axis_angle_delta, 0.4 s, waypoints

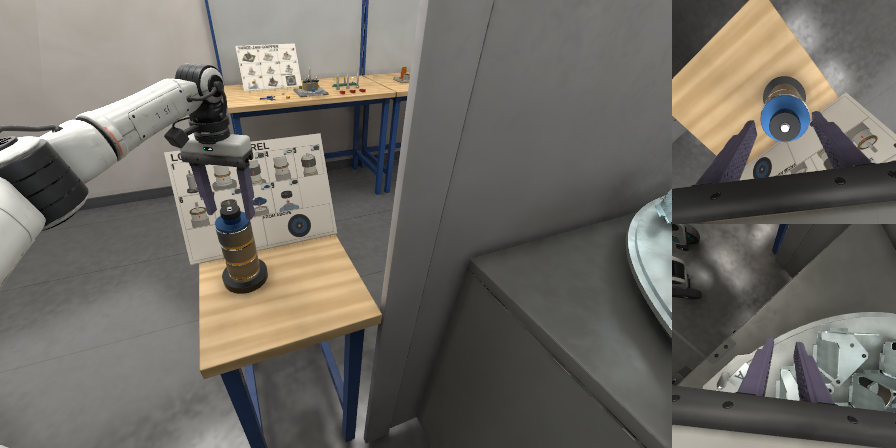R 490 -373 301, 20 16 -97, 98 -10 18, 29. L 568 489 209, 0 0 -100, -24 97 0, 80. Base. Camera 149 37 588, 73 34 -59, 42 -91 0

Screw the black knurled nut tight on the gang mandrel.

right position: 0.0 0.0 0.0
left position: -0.8 -0.1 3.0; rotation: 0.73 -0.13 -0.68 0.1
base: 0.0 0.0 0.0
